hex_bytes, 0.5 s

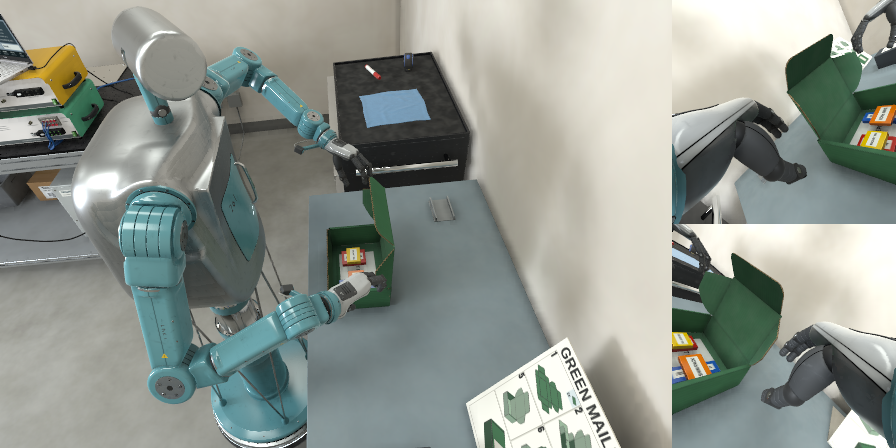R -13 810 578, 25 89 37, 79 -41 45, 60, tips 15 9 124, 21 84 125, 4 84 125. L -18 814 999, 27 88 -40, -78 44 45, 59, tips 15 -10 125, 21 -84 125, 4 -84 125. Base. Camera 988, -7 70 71, 100 9 0

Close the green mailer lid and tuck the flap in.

7D584A7C398C9347B95F98008008008008008008008008007CD7BD7C067F93B813621800800800800800800800800800800800800
